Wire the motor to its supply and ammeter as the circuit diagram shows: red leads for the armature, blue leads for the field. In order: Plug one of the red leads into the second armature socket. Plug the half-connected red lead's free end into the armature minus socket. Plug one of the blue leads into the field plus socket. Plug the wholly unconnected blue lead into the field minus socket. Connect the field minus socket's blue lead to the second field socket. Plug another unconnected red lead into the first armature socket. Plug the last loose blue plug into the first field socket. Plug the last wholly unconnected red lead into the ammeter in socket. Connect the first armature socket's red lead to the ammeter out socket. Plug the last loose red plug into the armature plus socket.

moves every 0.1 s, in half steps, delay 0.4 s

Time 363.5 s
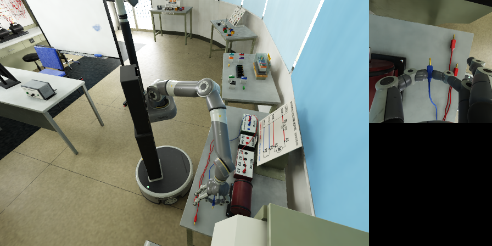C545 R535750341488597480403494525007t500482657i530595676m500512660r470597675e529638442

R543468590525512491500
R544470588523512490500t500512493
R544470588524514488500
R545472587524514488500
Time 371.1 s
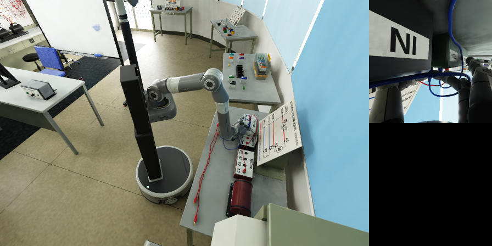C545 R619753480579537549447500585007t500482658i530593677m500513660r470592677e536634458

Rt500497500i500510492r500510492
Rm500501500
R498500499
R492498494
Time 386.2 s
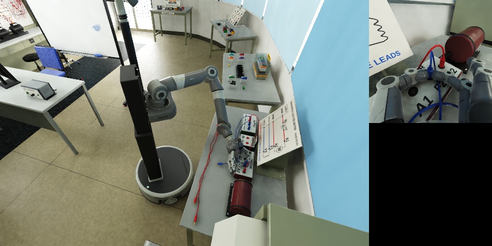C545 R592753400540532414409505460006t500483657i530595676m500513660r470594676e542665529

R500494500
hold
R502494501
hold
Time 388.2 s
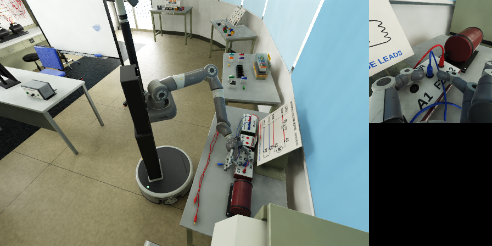C545 R591752403540533414409505460025t500475657i530625657m500524660r470626656e541663530

R500500500
R499500502
hold
hold
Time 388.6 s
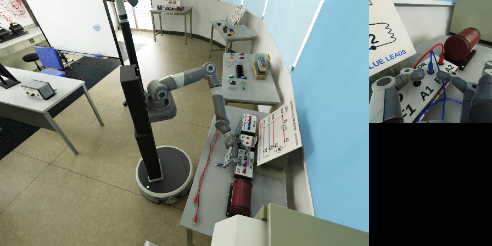C545 R590750406540533414409505460025t500475657i530625657m500524660r470625657e539661534

hold
hold
hold
R501488516513500500500
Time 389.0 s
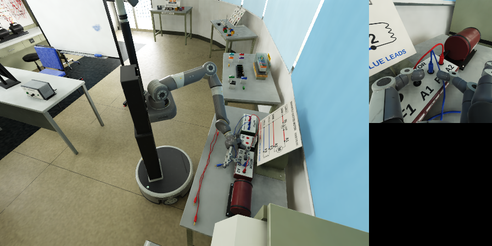C545 R590750406540534415409505460025t500475657i530625657m500524660r470625657e539660534

R500474534527500500500
R501468537533500497500
R507468535536500496500
R510462541537500494500
R512452551536500492500
R515446562534500491500
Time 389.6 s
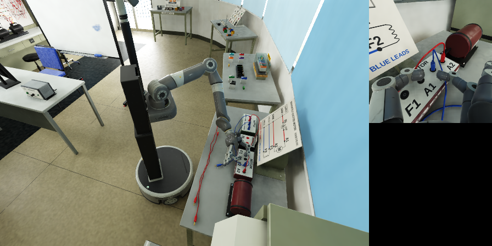C545 R590748410540542418409509460025t500475657i530625657m500524660r470625657e538649532

R519448568534502491500
R508462567534504491500
R493478562535506493500
R479494552535508493500
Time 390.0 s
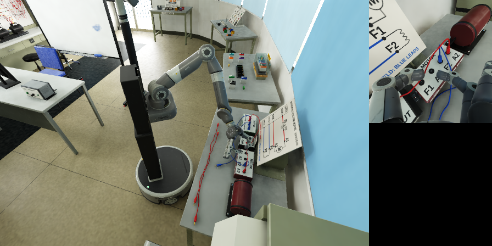C545 R592739420542560432409524465025t500475657i530625657m500524660r470625657e531621520

R471504551536510496500
R462510550537512499500
R460514556537512499500
R457520557535512502500
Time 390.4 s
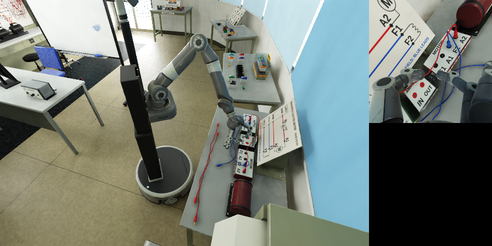C545 R593731435545572447411538476025t500475657i530625657m500524660r470625657e519603513

R457524557536512505500
R459528557536512510500
R458532550534512513500
R462534548535512516500
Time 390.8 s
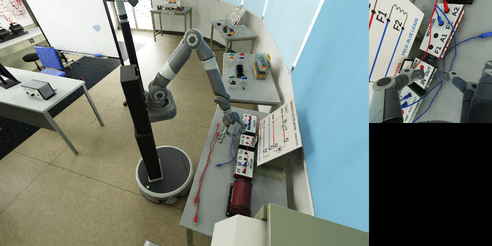C545 R586733447543583464411544495025t500475657i530625657m500523660r470625657e510594501

R461538545535510516500e511506465
R463540544534508518500e519512460
R465540541533508519500e524518463
R468540540533506519500
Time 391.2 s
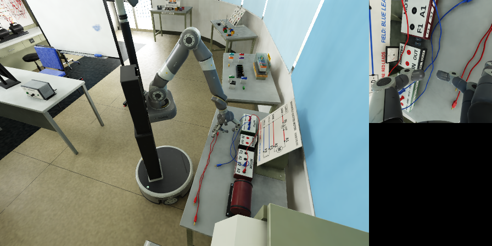C545 R576739459535592482409538514025t500475657i530625657m500523660r470625657e507591493

R472538537535504520500
R474540532535502520500
R476542528533500519500
R482542522524500515500
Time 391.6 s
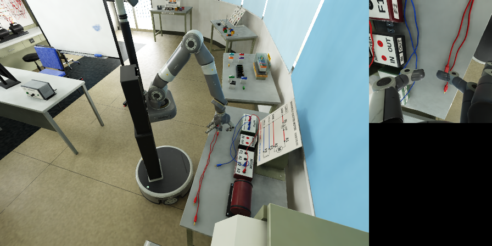C545 R568748470523597503406521529025t500475657i530625657m500523660r470625657e511593487

R488538514514500507500
R493526510507500504500
R498512504
R500504500
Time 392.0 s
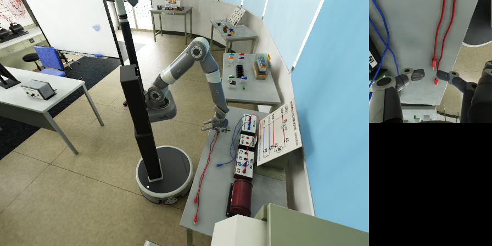C545 R562757478508596526406499533025t500475657i530625657m500523660r470625657e518601479

hold
hold
R501514503
R504528502
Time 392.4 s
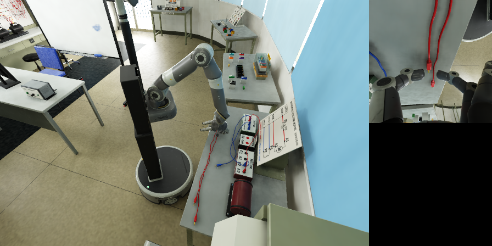C545 R560762480505594532406493533025t500475657i530625657m500523660r470625657e523606475

R503528499
R500522500
R499516502
R502514501
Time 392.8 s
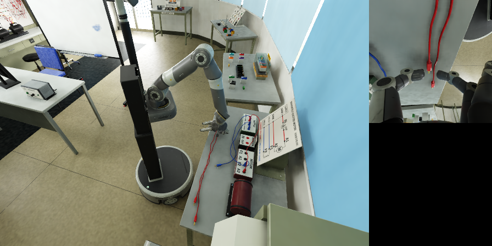C545 R560764480505594533406493533025t500475657i530625657m500523660r470625657e524607475

hold
R498504499t500499501
hold
R498504499502500501500t500498502
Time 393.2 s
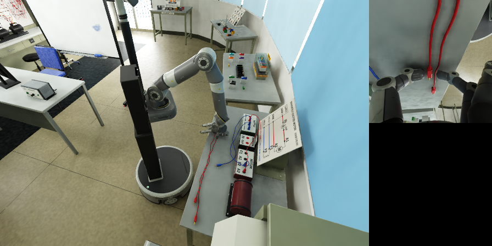C545 R560769480504594533406493533025t500475657i530625657m500523660r470625657e527611473

hold
hold
Rt500502502m500496501
Rt500503501m500495500
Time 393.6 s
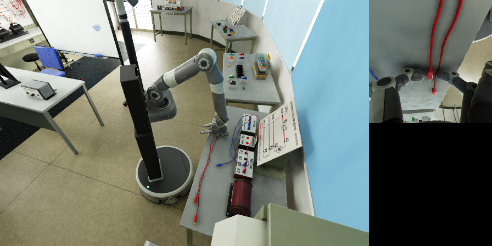C545 R561770480505594532406494533024t500476657i530625657m500523660r470625657e527612472

R498504499t500503501m500495500
Rt500503501m500495500
Rt500503501m500495500
Rm500495500
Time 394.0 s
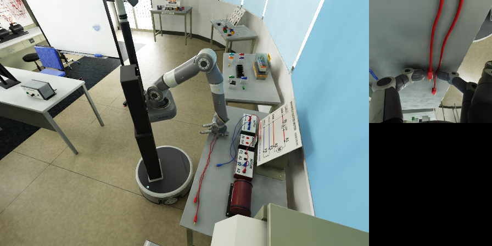C545 R561770480505594533406494533023t500476657i530625657m500523660r470625657e527612472

Rt500503501m500495500
Rt500500501m500495500
Rt500502499i500499500m500495498
Rt500507496i500496503m500487492r500496503
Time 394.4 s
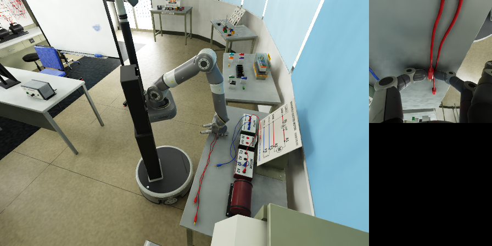C545 R561770480505594533406494533014t500479657i530625657m500516660r470625657e527612472

Rt500513493i500493506m500480487r500493506
Rt500513493i500492506m500479486r500492506
Rt500513494i500492506m500479487r500492506
Ri500492506r500492506
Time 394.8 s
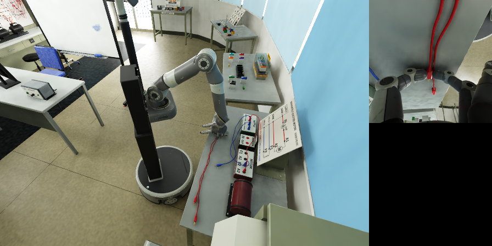C545 R561769480505594533406494533010t500480658i530624658m500513660r470625657e527612472

Ri500492505r500492505
R499498502i500492505r500492505
R499492502i500492505r500492505
R500486500t500512494i500492505m500480488r500492505
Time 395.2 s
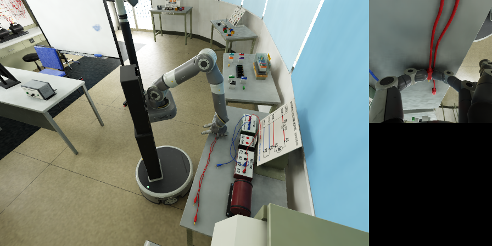C545 R561770480505594533406493533007t500482656i530615664m500512659r470616664e527612472

R498480499t500508496i500492505m500485492r500492505
R498476499t500506498i500491504m500489495r500492504
R501474498i500495502r500495502
R503484499i500496501
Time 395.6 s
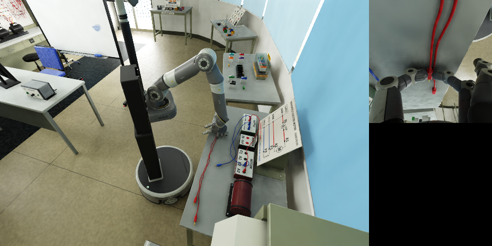C545 R561769480505594533406493533007t500482657i530606670m500513659r470606670e527611472

Ri500498501r500498501
R500500500
hold
R500496500
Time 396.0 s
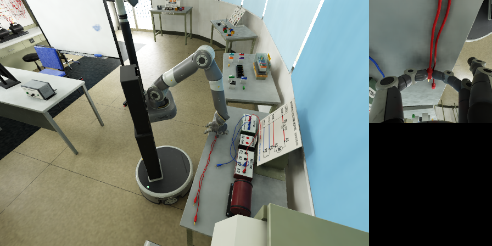C545 R561764480505594533406493533007t500482657i530596676m500513660r470597676e524608474

R504476493496498498500
R508456484491498495500
R509456478482496491500
R513466475471494487500
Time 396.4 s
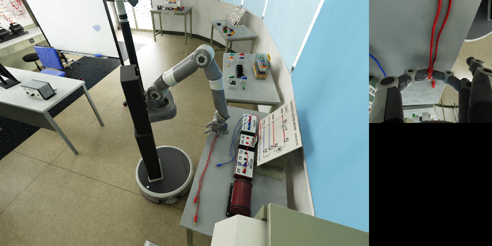C545 R561763480504594533406493533007t500482657i530594677m500513660r470595677e524607475

R516474474467492485500t500508497i500501500m500486493
R517478473466492482500t500509495m500484491
R516480470466490482500t500510495m500482490
R516480470468488483500t500512494m500480488
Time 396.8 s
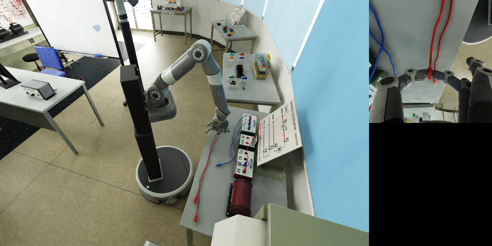C545 R562756477508596526405499531007t500482657i530594677m500513660r470595677e519601479

R516482465468486483500t500513493m500479487
R519480460468486483500m500478486
R520480457468484483500
R524480454469482486500t500513492
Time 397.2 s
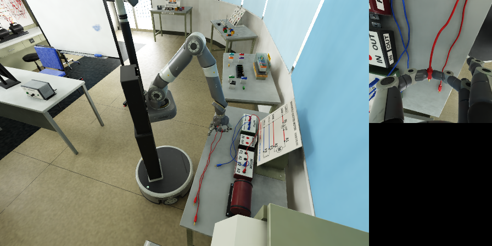C545 R566751470519598503404518522007t500482657i530595677m500512660r470595677e513595487

R524480454468482488500
R523480456467482490500e507504517
R525482457468484492500e513508527
R528484456466484496500
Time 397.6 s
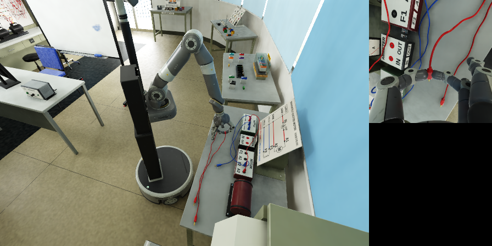C545 R571746461532593484406534505006t500483657i530595677m500512660r470595677e509592487

R529484449465484498500
R527486449464486499500
R526488446464488504500
R529490449463492506500
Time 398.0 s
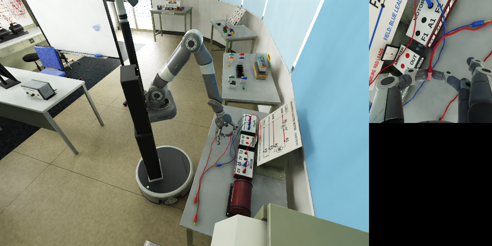C545 R576741451542585468409539483006t500483657i530595677m500512660r470595677e510593489

R528492451462496507500
R528492451461500506500
R524496454461502506500
R522502457461506506500
